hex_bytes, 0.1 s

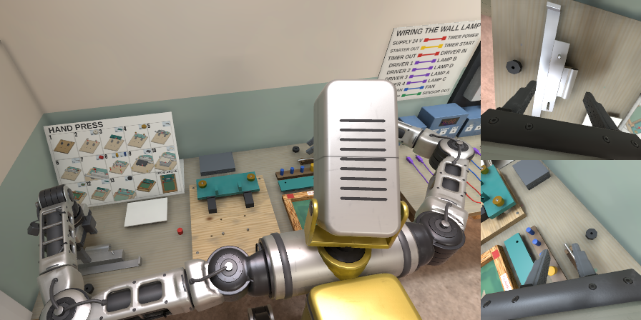R 246 714 829, -62 77 14, 22 0 98, 40. L -461 740 442, 0 100 0, -17 0 99, 84. Base. Camera 814, -2 68 73, 100 3 0

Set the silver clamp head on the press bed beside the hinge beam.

7AC8367BF896842750A298008008008008008003D6800800800
